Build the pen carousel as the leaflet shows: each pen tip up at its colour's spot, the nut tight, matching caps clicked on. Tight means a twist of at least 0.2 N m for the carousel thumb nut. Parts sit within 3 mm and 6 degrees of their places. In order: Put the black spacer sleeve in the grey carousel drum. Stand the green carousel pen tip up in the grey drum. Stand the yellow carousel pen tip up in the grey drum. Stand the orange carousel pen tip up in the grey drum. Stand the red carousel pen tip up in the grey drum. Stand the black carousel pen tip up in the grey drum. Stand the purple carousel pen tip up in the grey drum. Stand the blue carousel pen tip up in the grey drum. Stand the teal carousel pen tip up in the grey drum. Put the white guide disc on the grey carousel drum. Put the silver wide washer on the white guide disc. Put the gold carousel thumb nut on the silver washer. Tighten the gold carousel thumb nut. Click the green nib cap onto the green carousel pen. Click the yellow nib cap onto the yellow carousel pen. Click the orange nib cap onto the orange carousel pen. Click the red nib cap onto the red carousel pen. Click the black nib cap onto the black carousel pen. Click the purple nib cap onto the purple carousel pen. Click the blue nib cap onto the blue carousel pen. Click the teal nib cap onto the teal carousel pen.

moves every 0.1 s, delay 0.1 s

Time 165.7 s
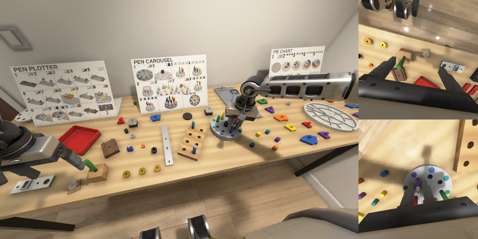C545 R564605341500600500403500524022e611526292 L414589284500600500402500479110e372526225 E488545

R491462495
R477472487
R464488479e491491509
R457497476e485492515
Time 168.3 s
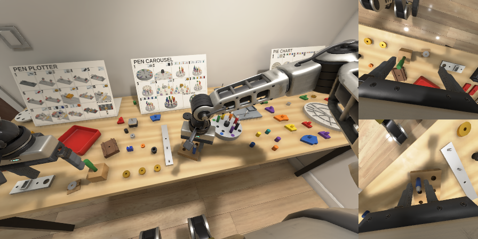C545 R518609314500600500403500524030e584525311 L414589284500600500402500479110e372526225 E488545

hold
R500500500
R500500500500500500471
hold
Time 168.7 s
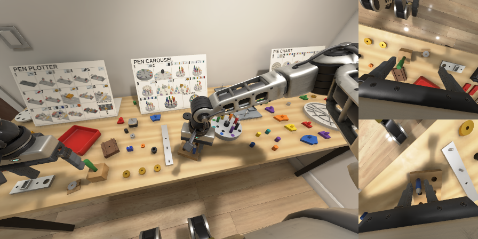C545 R518611314500600500403500524027e584526311 L414589284500600500402500479110e372526225 E488545

hold
hold
R500498500
R500488500
R500476500
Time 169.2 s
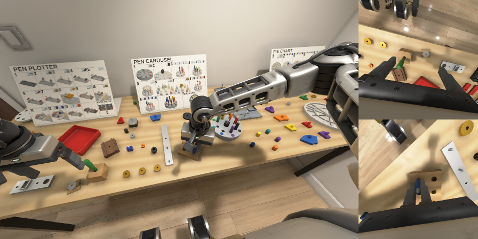C545 R518609314500600500403500524013e584525311 L414589284500600500402500479110e372526225 E488545

R500462500
R502454502500501500500e507476493
R512460509500506500500e515478489
R523472517500512500500
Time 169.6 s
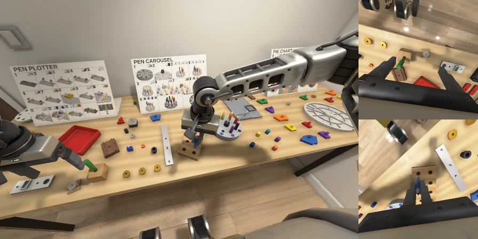C545 R518594315500600500403500525013e587519309 L414589284500600500402500479110e373526225 E488545

R531487523499516500500
R535496526500518499500
R536500527500519499500
R536500527500519500500
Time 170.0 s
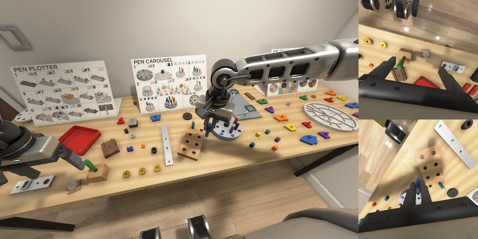C545 R532589325500600500412500547013e597517303 L414589284500600500402500479110e372526225 E488545

R536500527500519500500
R536501526500519499500
R536502526500519499500e510502491
R534506525501518500500e509503492
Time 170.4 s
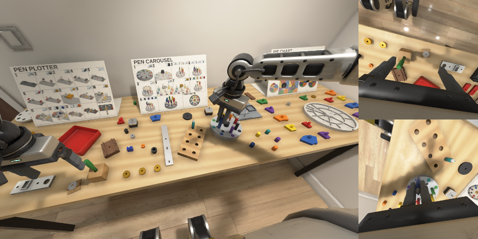C545 R549589337500600499431501573013e606519296 L414589284500600500402500479110e372526225 E488545

R523520519501512500500e504508498
R512534509500506500500e499511503
R504533503
R501522501
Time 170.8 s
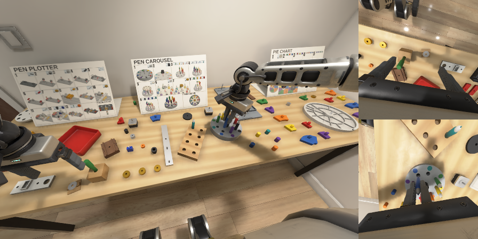C545 R555599342500600499440501580013e607522296 L414589284500600500402500479110e372526225 E488545

R500510500501500500500
hold
hold
R500500500
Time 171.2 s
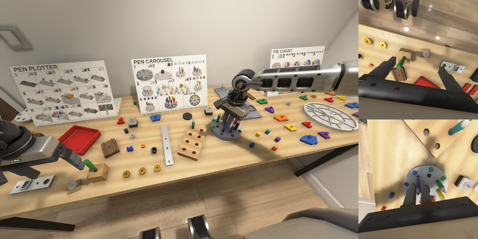C545 R556603343500600500440500580013e606524297 L414589284500600500402500479110e372526225 E488545

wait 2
R500504500
R500508500
R500510500
R500510500
R500510500
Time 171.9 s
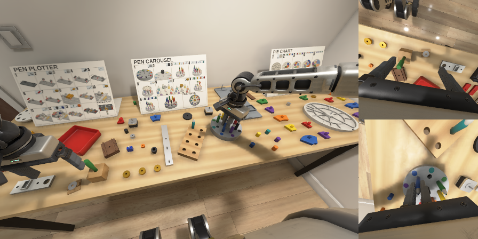C545 R556605343500600500440500580013e606525297 L414589284500600500402500479110e372526225 E488545

R500509500
R500506500
hold
hold
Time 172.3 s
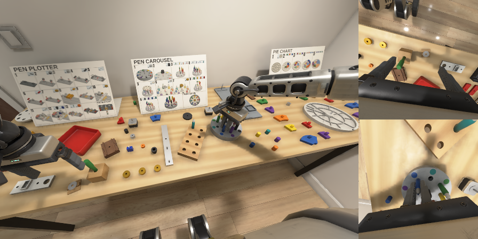C545 R556609343500600500440500580013e605526298 L414589284500600500402500479110e372526225 E488545

R500501500500500500510
R500501500500500500509
hold
hold
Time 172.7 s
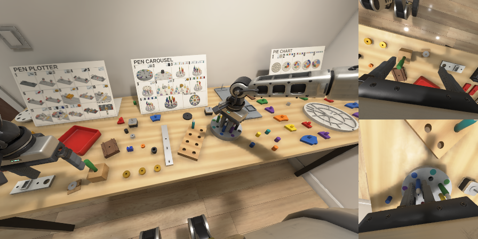C545 R556609343500600500440500580022e605526298 L414589284500600500402500479110e372526225 E488545

R500498500
R500488500
R499476500
R493465501
R484462503
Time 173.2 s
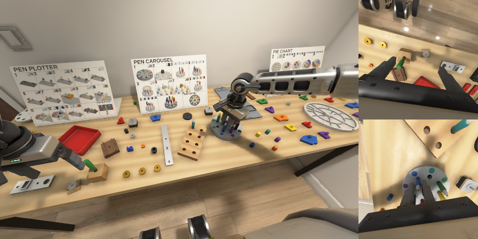C545 R555604343500600500440500580022e606525297 L414589284500600500402500479110e372526225 E488545

R469474506e480486515
R455489509
R448498511
R447500511500500500508
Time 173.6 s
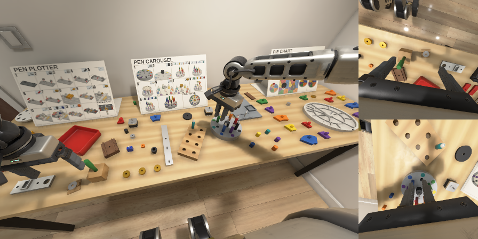C545 R543593345500600500440500580022e598520302 L414589284500600500402500479110e372526225 E488545

R451501510
R457504509
R472509506
R487512503
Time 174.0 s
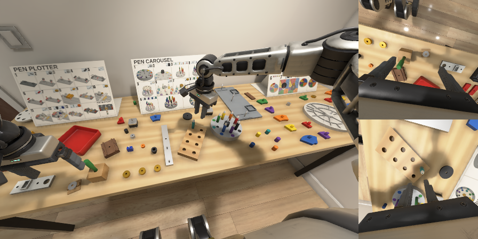C545 R523594349501600500440500580030e581520312 L414589284500600500402500479110e373526225 E488545

R497509501
hold
hold
hold
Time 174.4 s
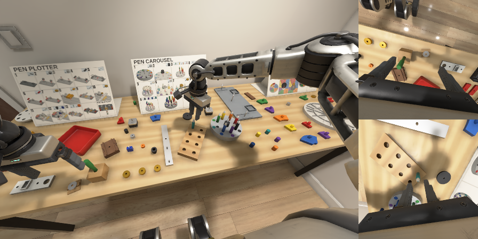C545 R519597350500600500440500580030e578522313 L414589284500600500402500479110e373526225 E488545

hold
R500509500
R500520499e496506502
R500527499
R500527500
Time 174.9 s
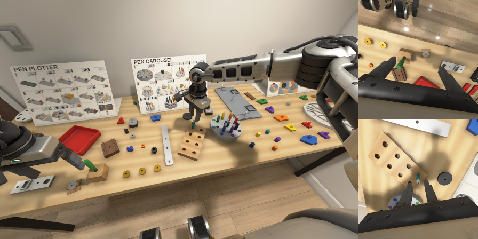C545 R519601350500600500440500580030e577524313 L414589284500600500402500479110e372526225 E488545

R500522500
R500514500
R500507500
hold
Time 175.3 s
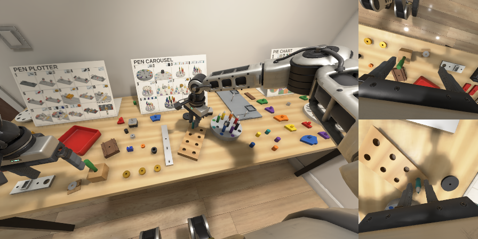C545 R519611350500600500440500580030e576528314 L414589284500600500402500479110e373526225 E488545

hold
R500499500500500500471
hold
R500500500
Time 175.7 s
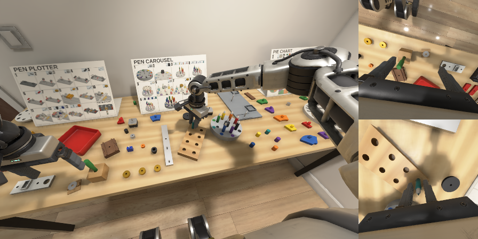C545 R519611350500600500440500580013e576528314 L414589284500600500402500479110e372526225 E488545

hold
R500498500
R500488500
R500476500
R500462500
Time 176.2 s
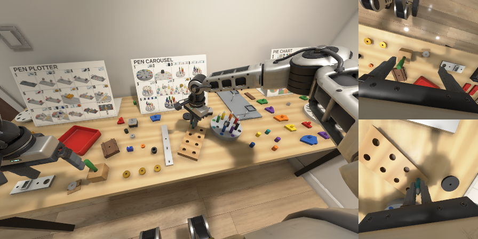C545 R519609350500600500440500580013e576527314 L414589284500600500402500479110e372526225 E488545

R501455500
R510460500499494500500
R519471500499488500500
R526485500500483500500
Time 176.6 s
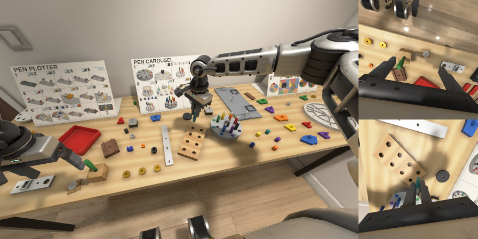C545 R521593350500600500438500578013e580520312 L414589284500600500402500479110e373526225 E488545

R528495500500482500500
R529500500500481500500e519499491
R529501501500481500500
R529500500500482499500
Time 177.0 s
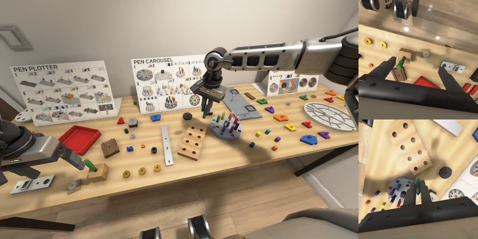C545 R532589350500600500420500560013e589519308 L414589284500600500402500479110e372526225 E488545

R530500500500482499500
R530502500500481500500
R528507501500482500500
R519522501500488500500
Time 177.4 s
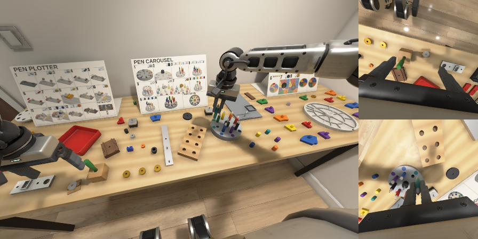C545 R545589350500600500407500536013e598520303 L414589284500600500402500479110e373526225 E488545

R510534500500493499500
R504532500
R501521500
R500510500
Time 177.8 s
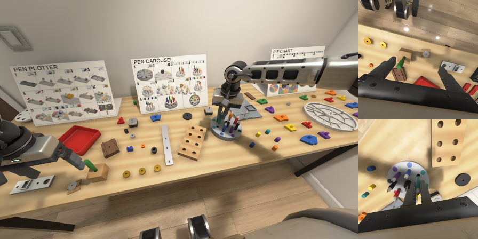C545 R550600350501600500403501523013e600525302 L414589284500600500402500479110e372526225 E488545

R500503500
hold
hold
hold
R500504500
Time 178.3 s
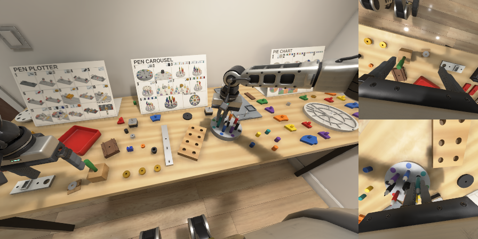C545 R551603350501600500403501523013e600526302 L414589284500600500402500479110e372526225 E488545

R500508500
R500510500
R500510500
R500510500500500501500
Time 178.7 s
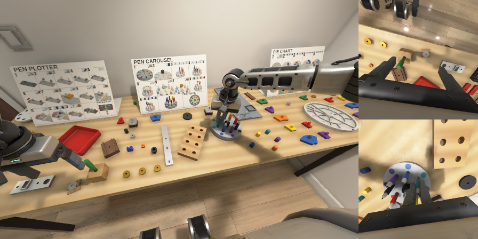C545 R551606350501600500403501523013e599527303 L414589284500600500402500479110e372526225 E488545

R500510500e497500502
R500506500e498499502 Le501498501
hold
hold
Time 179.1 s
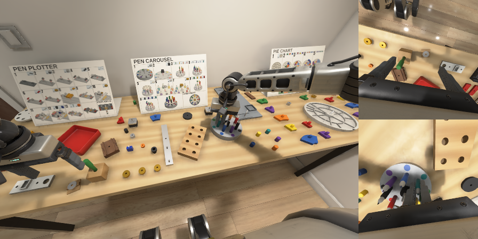C545 R551609350500600500403500523013e599527303 L414589284500600500402500479110e373526225 E488545

hold
E502500
R500500500 E516499
E542498
E575496
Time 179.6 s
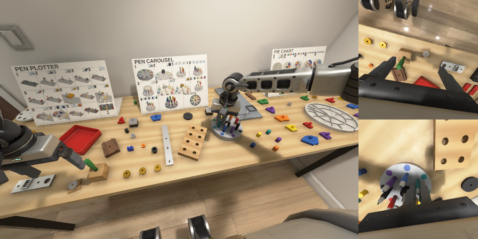C545 R554609348500600500404500527013e601527300 L416589287500600500402500482110e372525229 E490545

E607495
E633494
E648494
E652494
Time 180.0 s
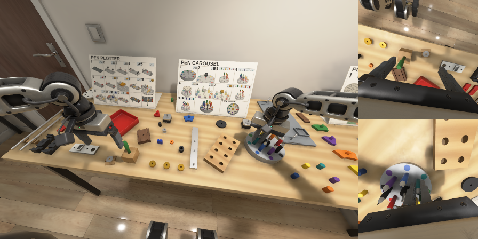C544 R594609321500600500420500560013e620528259 L443590314500600500402500519110e382526276 E511544

E643494
E623495
E593496
E558497
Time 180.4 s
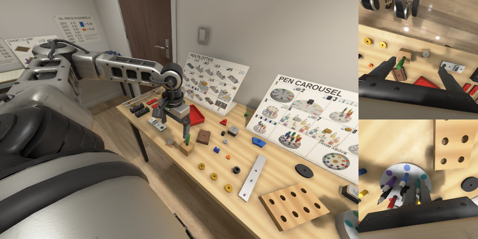C542 R631610250500600500469500595013e616528184 L503590332500600500431500572110e431526336 E546543

hold
hold
hold
hold
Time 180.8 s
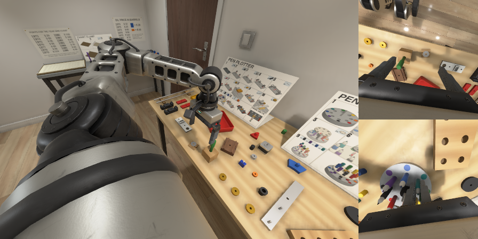C542 R633610224500600500489500599013e605529162 L523590329500600500447500585110e454526348 E558542

hold
hold
R500500500500500500510 L511499494501501498500
R500500500500500500509 L524498488503501495500
L538498482505502492500
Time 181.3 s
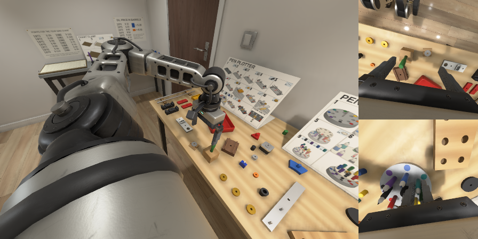C542 R633610223500600500489500599023e605529162 L527590328502600501448500585110e456526348 E558542

R500498500 L547498477505503490460
R500488500 L553498474506503489460
R500477501 L554498474506502488460
R497465506500499498500 L554498474506503488460e552493495
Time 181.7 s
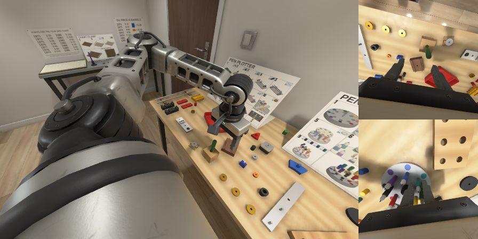C542 R633607223500600500489500599022e605528162 L547589318516598509451500587070e474523350 E558542

R491462512501497495500 L554498474506503488460e553494490
R483472524503494490500 L554497473506503488470e551496487
R476488534504492487500 L553497473506503488500e549498483
R472496540504491485500 L551497475506503488500
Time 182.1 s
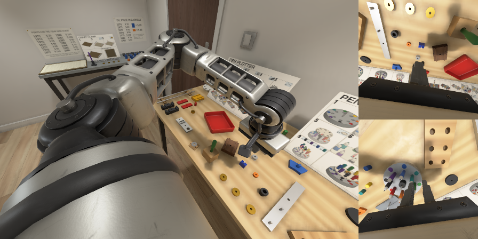C542 R626594233513599504481498598022e604521162 L572588305535592517455500589000e503520344 E558542

R471496540504490484479 L547497478505502489500
R471496540505490484500 L536498484504502492500
R471496540505491485500 L523498490503501495500
R472496538504491486500 L511499496501501497500
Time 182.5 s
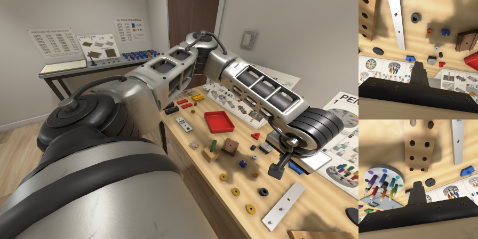C542 R615592248532594512469498595000e606519171 L587588298545587521457500590000e514521338 E558542

R476496534504492487500e501495536
R482497525503494490500
R488498516502496494500 L500500500
R495499508501498497500
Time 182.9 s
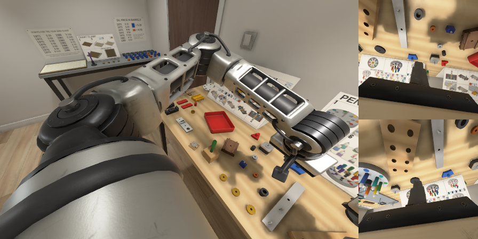C542 R606591260546587521459500591000e606518185 L589588297547586521458500591000e516521337 E558542

hold
R500500500
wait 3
B499500502
B499500507
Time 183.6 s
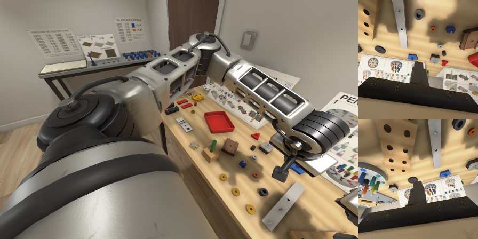C542 R605591262547586522458500591000e606518188 L589588297547586521458500591000e516521337 E558542

B500500514
B501500522
R500500501 L500500501 B500500530
B500500538
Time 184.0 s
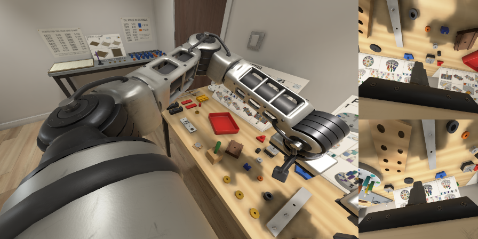C542 R605591262547586522458500591000e606518188 L588588298547586521458500591000e516521337 E558542

B500500545
B500500552
L500500500500499500500 B500500558
R499500501 L499500500 B500500564
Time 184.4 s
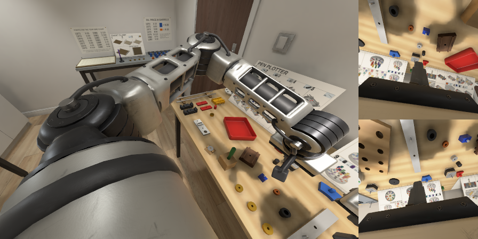C542 R605591262547586522458500591000e606518188 L588588298547586522458500591000e516521337 E558542

R499500501500499500500 B500500568
B500500573
L500500501 B500500577
B500500580
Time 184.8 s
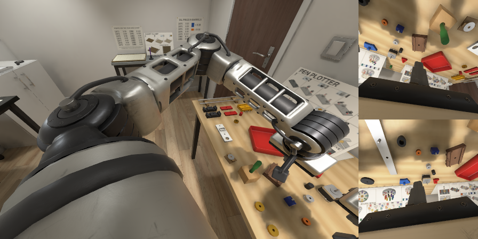C542 R605591262546586522457500590000e605518185 L588588298547586522457500590000e519521337 E558542

B500500582
L499500500 B500500584
B500500585
B500500586
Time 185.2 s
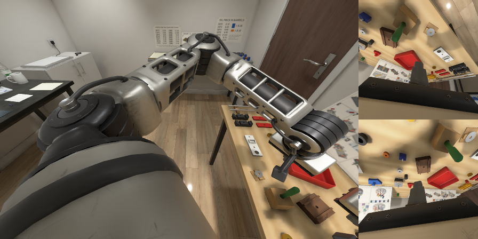C542 R605591262546586522457500590000e605518184 L588588298546586522457500590000e519521337 E558542

B500500585
B500500584
B500500581
B500500579
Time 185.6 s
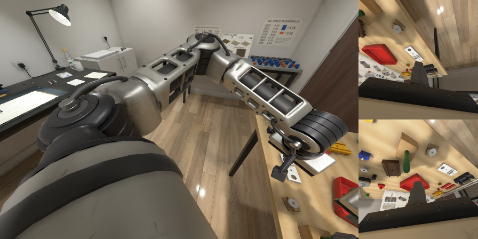C542 R605591262547586522457500590000e605518185 L588588298547586522457500590000e519521337 E558542

B500500576
B500500572
B500500566
L501500499 B500500561
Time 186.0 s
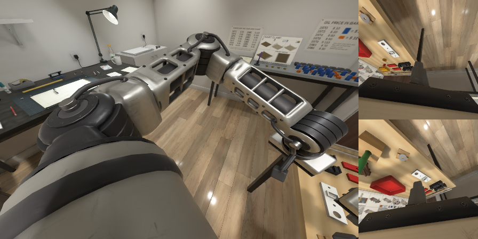C542 R605591262547586522457500590000e605518185 L588588298547586522457500590000e518521337 E558542

B500500556
B500500550
B500500542
R501500499 B500500535
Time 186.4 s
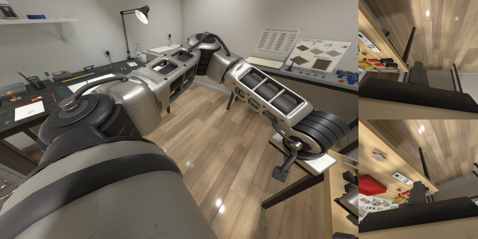C542 R605591262547586522457500590000e606518186 L588588298547586522457500590000e518521337 E558542

B500500528
B500500520
B500500512
R500500499500501500500 L501500499
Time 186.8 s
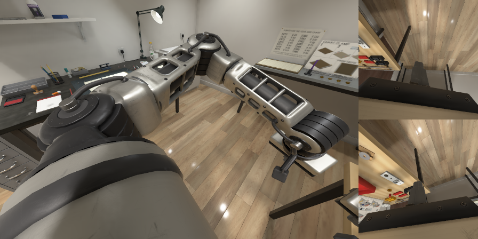C542 R605591262547586522457500590000e606518187 L588588298547586522457500590000e516521337 E558542

B503500502
B508500503
L500500500500501500500 B515500506
B520500508
